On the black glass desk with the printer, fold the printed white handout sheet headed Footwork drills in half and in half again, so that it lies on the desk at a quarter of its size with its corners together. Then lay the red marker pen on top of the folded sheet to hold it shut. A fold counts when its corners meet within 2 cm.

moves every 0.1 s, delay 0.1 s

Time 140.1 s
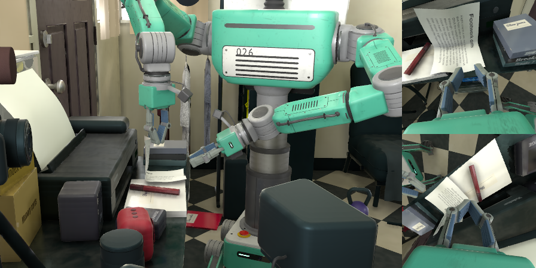C515 R474578523500600500422499437000e456488601 L496604554413548496495500600025e618550530

R478492532501526499500 L487511501500500500500e487510505
R482497535501524500500 L494509500
R486503537500523500500 L499507500
R490506539500522500500 L502506500
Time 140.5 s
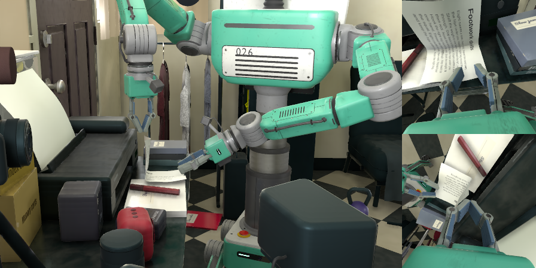C515 R465576537500600500404500471000e450478612 L491609554413549496495500600025e614554532

R492507537501521500500 L502505501
R496504523501513500500
R500500508 L501500500
R501498501
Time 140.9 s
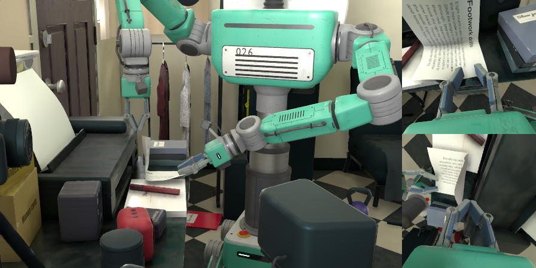C515 R462579550500600500400500495000e448473617 L491611554413548495495500600025e614555532

hold
hold
hold
R502498499
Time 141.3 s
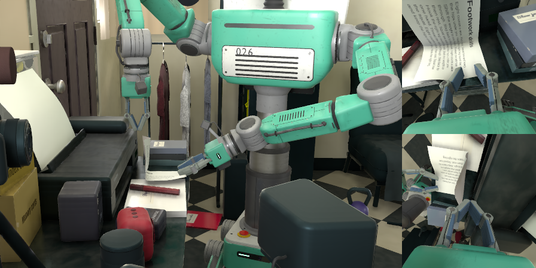C515 R461579550500600500400500495000e448473617 L491611554413548496495500600025e614555532

hold
hold
hold
R505510501
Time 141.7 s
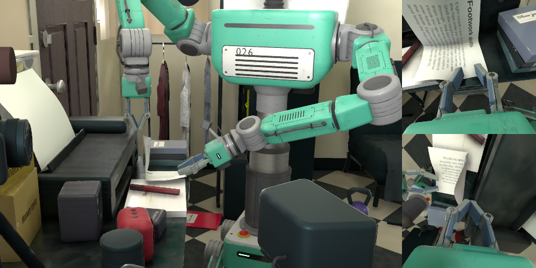C515 R462579549500600500400500495000e449474617 L491611554413548496495500600025e614555532

R509521501
R512524501e504513485
R516522501e506512485
R518520501e509511485
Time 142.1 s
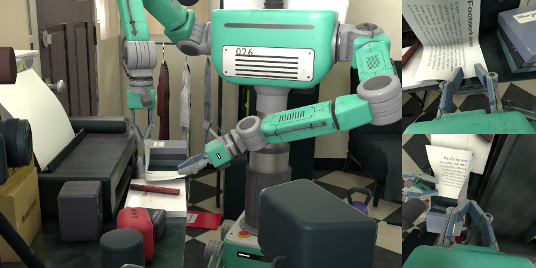C515 R466589549500600500400500495000e451478611 L491611554413548496495500600025e614555532

R519520502e511511484 L502499500
R518520502e510511485 L505496500
R516520501e510512485 L511492501
R514518501e509512486 L522490502
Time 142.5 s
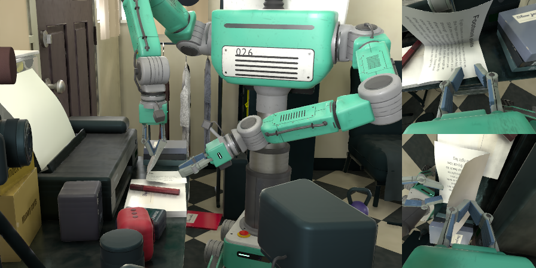C515 R474598550500600500400500495000e456481605 L493610554413549495495500600025e616554532

R511517501e507513487 L531491501501500501535
R508516501e505513489 L531492496504499504500
R506516501e504513490 L525492490509497508500
R504514500e502512492 L518493483513496511500
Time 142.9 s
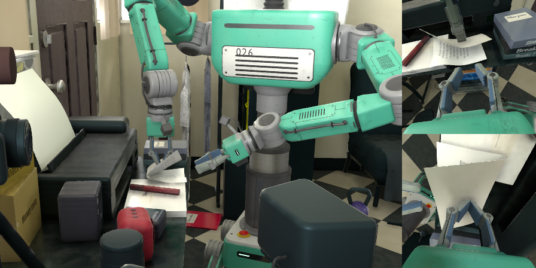C515 R477606550500600500400500495000e459486600 L505607552410544496493493599048e631557532

R502513501 L514493478516495514500
R501511501 L512493475518494516500
R501509501 L512493474518494516500
R500504501 L512493475517494516500
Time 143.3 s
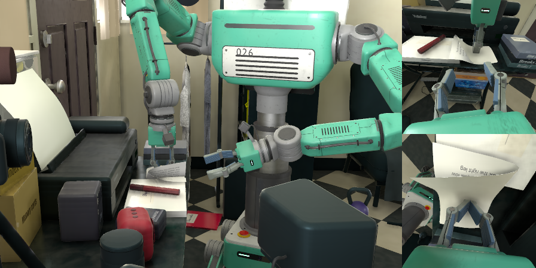C515 R478612550500600500400500495000e460489598 L511604542403524498489466593060e646573540

L511493477516494515500
L507496485510496510500
hold
L499498500501500501500
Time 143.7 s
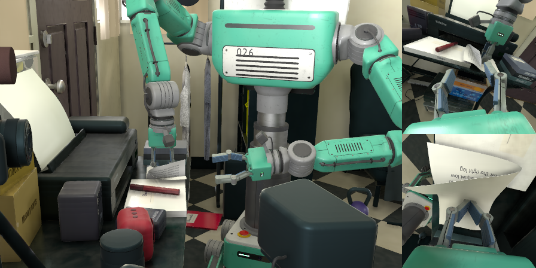C515 R478612550500600500400500495000e460489598 L514602535401511495490451587060e651583548

hold
hold
hold
R501501501 L500499501503499501520
R503502501 L501499501506499502500
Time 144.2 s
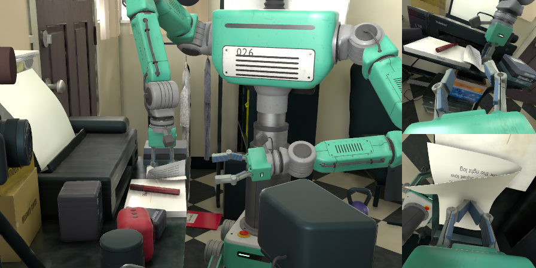C515 R478612550500600500400500495000e460489598 L514602535401510495490450586060e651584548

R507502501 L501499500508499502500
R511502500 L501500499508499502500
R513502499 L501500500508500502500
R513502499 L502500501508500502500
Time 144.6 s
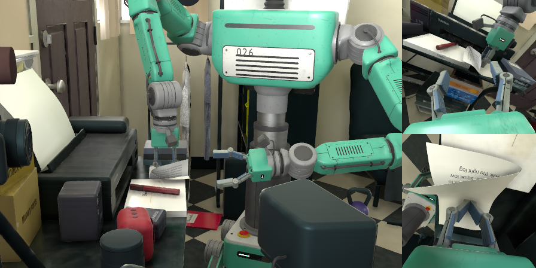C515 R481612550500600500400500495000e463489597 L515603535400508495491440579080e651585550

R512502500 L502499500508499502500
R512502500 L501500500508499502500
hold
R503502501
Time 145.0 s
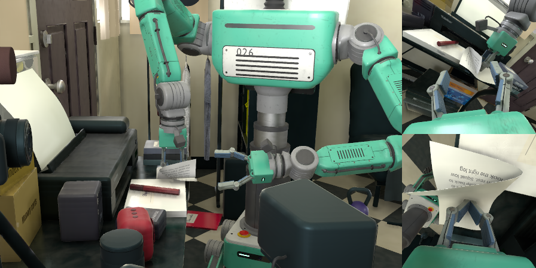C515 R486612549500600500400500495000e466489595 L515603535400506495492431572080e652587552

L500498501500500500500
hold
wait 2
L489500503499498499503
L479501505498497499500
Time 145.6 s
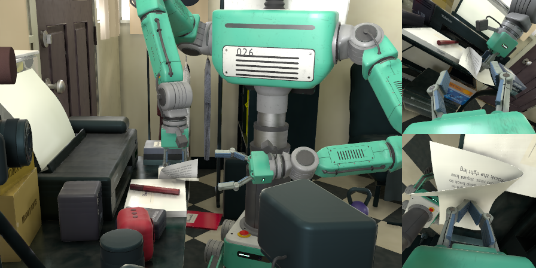C515 R486612549500600500400500495000e466489595 L515603535400506494492431572080e650588552

L476501505498497499500
L480501503498498499500
L483500502
L485499500
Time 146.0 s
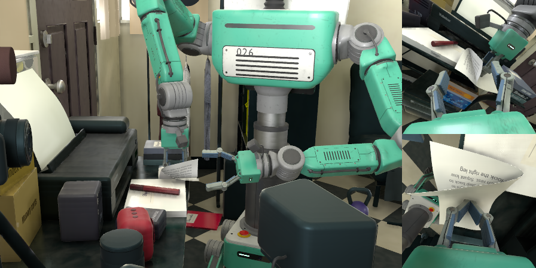C515 R486612549500600500400500495000e466489595 L506604536401506491489433573083e642591553

L485498500
L486499500
L491499501
hold
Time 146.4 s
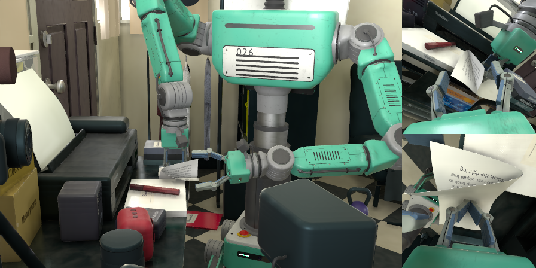C515 R486612549500600500400500495000e466489595 L499604536401507491489433573083e636591552

hold
L500498501500500500467
hold
hold
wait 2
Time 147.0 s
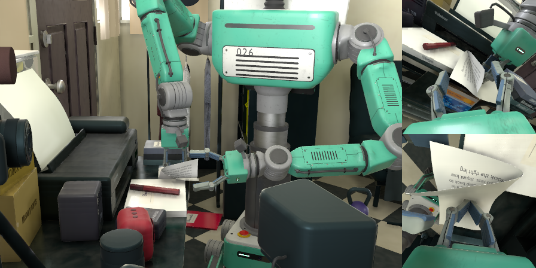C515 R486612549500600500400500495000e466489595 L499604536401507491489433573074e636591552

hold
L500499500500500500490
L500499500500500500490
L500499501500500500490
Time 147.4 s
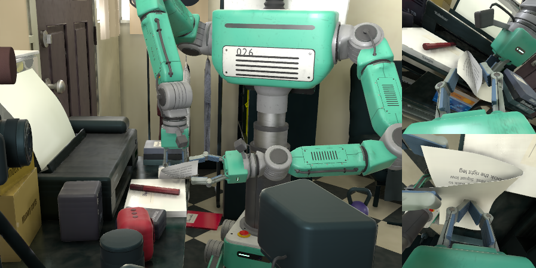C515 R486612549500600500400500495000e466489595 L499604536401507491489433573040e636591552

L500498501500500500490
L500498501500500500490
L500499500500500500490
hold
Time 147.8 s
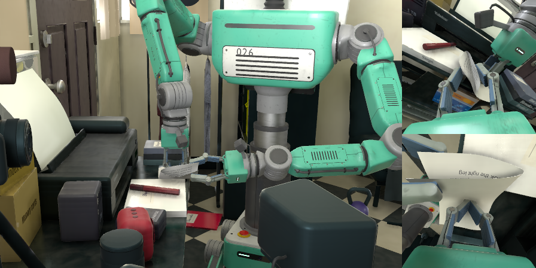C515 R486612549500600500400500495000e466489595 L499604536401507491489433573030e636591552

hold
L500499501500500500497
hold
hold
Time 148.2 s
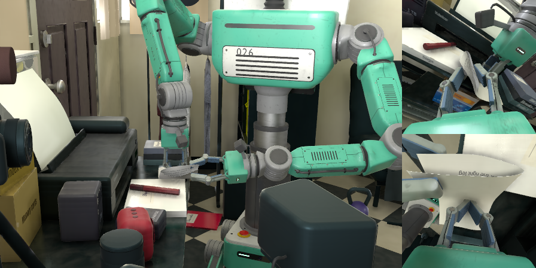C515 R486612549500600500400500495000e466489595 L499604536401507491489433573023e636591552

L500498501
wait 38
L500499500500500500490
L500499501500500500490
L500499501500500500490
hold
hold
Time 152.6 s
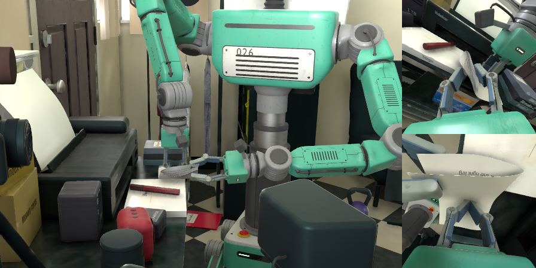C515 R486612549500600500400500495000e466489595 L499604536401507491489432573013e637591552

L500498501500500500493
L500498500500500500493
L500499500499500500493
hold
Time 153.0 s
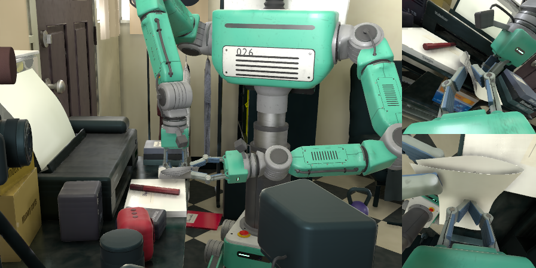C515 R486612549500600500400500495000e466489595 L499604536401507491489433573004e637591552

L500499501500500500500
L500499501500500500495
hold
hold
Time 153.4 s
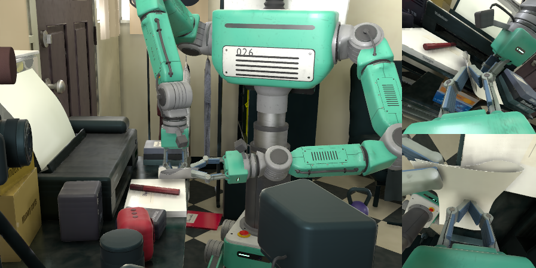C515 R486612549500600500400500495000e466489595 L499604536401506491489433573003e637591552

hold
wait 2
L499495503492500499500
L499492506483501499500
L499491508478502498500
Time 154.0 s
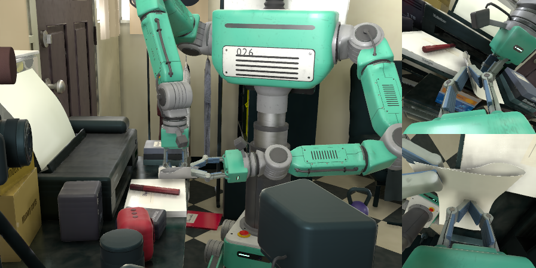C515 R486612549500600500400500495000e466489595 L499603537401506491489443581003e637591552

L500492509476502498500
L500493509476501498500
R500501502 L500494509477501498500
R500495502 L499495508480501499500
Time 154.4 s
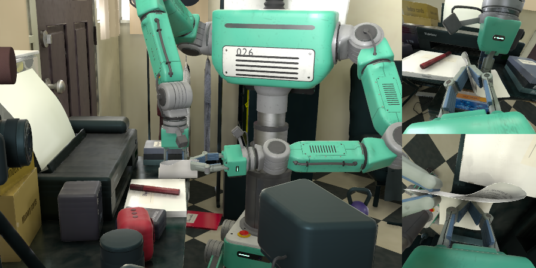C515 R486612549500600500400500495000e466489595 L499601541401507491489474596003e637590551

R499489504500499500500 L500496506482501500500
R496484510 L500498508481501500500
R492484516500498500500 L500498508479501500500e499505505
R491480517500498500500 L499498510477501499500e498505505
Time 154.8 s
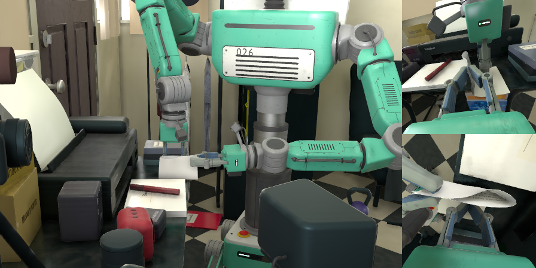C515 R484607552500600500400500493000e464484599 L499600544401504491491504600003e637591552

R492475516500498500500 L499499511475501499500
R495470512e489482518 L499499511475501499500
R499467506e490484517 L500500510477501498500
R501468494e493490512 L500500506485501498500
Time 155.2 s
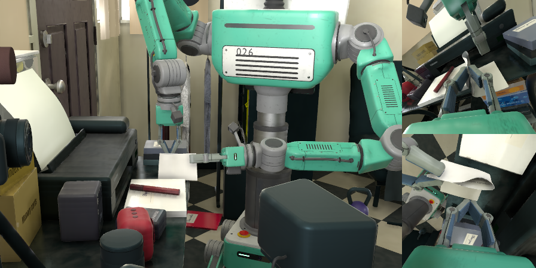C515 R482595557500600499400500491000e461475607 L498600548401503491493539592003e637592553

R502472483e496498504 L500499503
R503480470e500509493
R504490462e504519483
R505501460e507526477
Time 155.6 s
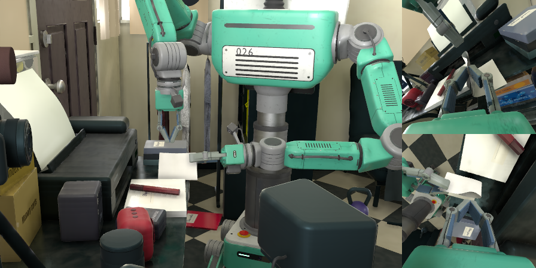C515 R483586545500600500400500491000e461477606 L498600548400504491494544590003e636592553

R504510463e508529475
R503519474e507529478
R502526486e506526482
R501527496e503522487
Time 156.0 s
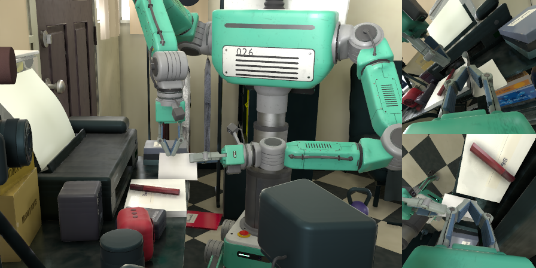C515 R484595533500600501400501491000e464488597 L498600548400504491494543590003e636592553

R500522501
R500512503
R500503502
hold
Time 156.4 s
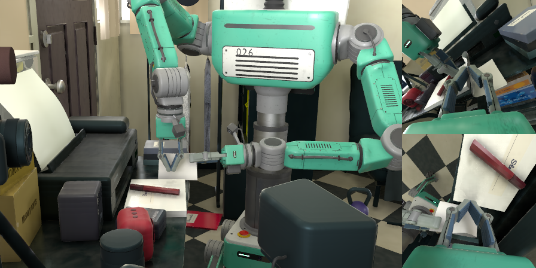C515 R484601533500600500400500491000e464491595 L498600548400504491494543590003e636592553

hold
hold
hold
L501499500
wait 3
R499500511 L500499504492500499500
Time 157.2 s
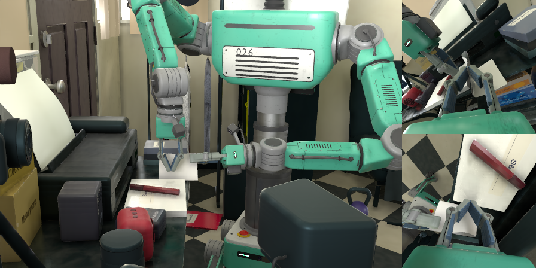C515 R484601533500600500400500491000e464491595 L498600548400504491494543590003e637592553

R498502520 L500501508484501498500
R498502521 L500502510480501497500
R499501518 L499503510478501496500
R499501515 L499504510476501495500
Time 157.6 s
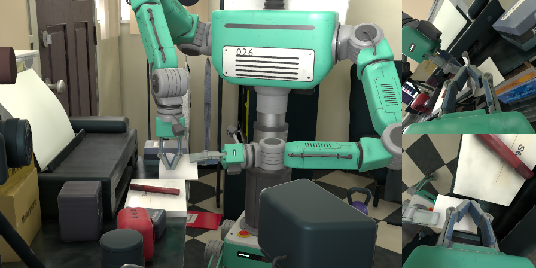C515 R484602540500600500400500491000e463487598 L498601551401505491496563577003e636589550

R499502514 L499505511474502494500e491481484
R499503512 L499507511473503493500e489477483
R500504510 L499508509473503492500e487474481
R501506509 L499509508475504491500e482467478
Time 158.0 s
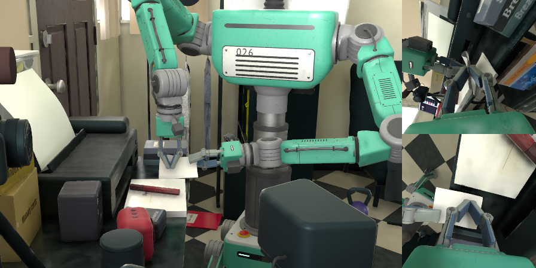C515 R483604545500600500400500491000e463486598 L498605555401511491505588547003e631580543

R501508509 L500509507478504491500e477460477
R501509506 L500505504484503492500e478462481
R501510505 L500502502491502493500e482469487
R501509503 L500500501495501495500
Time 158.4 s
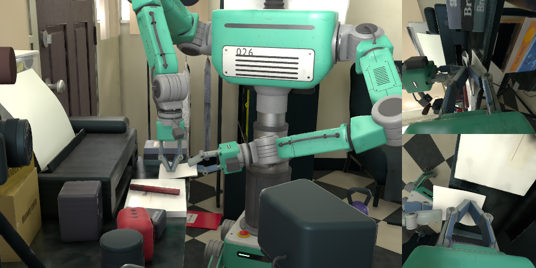C515 R483608548500600500400500491000e464487597 L497608558402520491518596520003e623565535

R501508502 L500499501497501496500e490482494
R500508501
R500508501
hold
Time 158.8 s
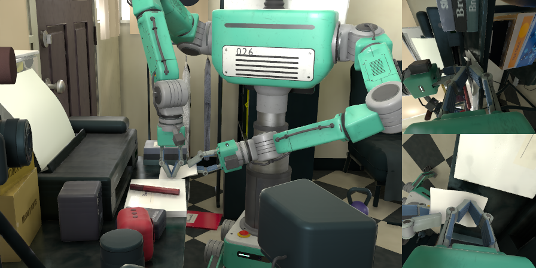C515 R484611549501600500400501491000e464489596 L497609557403525491523596516003e621560533

hold
L501495501500500501515e498495498
L502493502e497491497
L502493502e497490497
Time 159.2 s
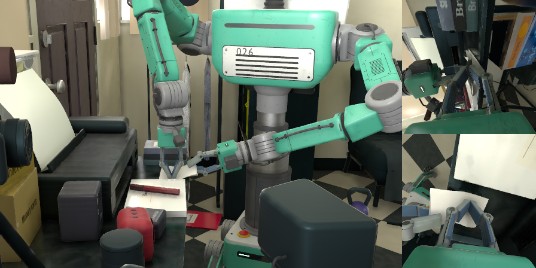C515 R484612549501600500400501491000e464489596 L497608557403524491523596517003e619558532

L505495502e500491497
L510497501e506496498
R499503501 L515498502e512498498
L519497502500500498500e515495497
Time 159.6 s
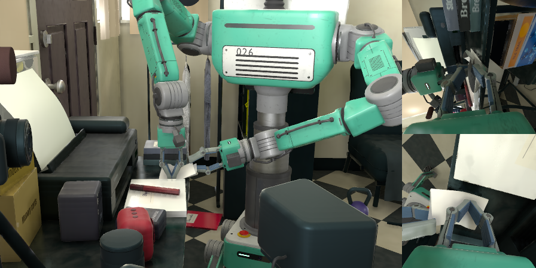C515 R484612549501600500400501491000e464489596 L500607558403524491522596516018e622555531

L521495501500500496500
L521492501500500494500e508472492
L519491501500500493500e502465492
L511494500e499475495
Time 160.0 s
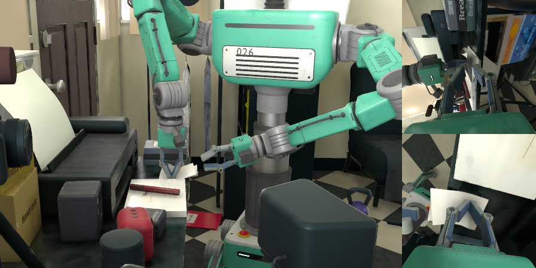C515 R484612548500600500400500491000e464489596 L510605558405530491529594516018e626545528

hold
hold
hold
hold
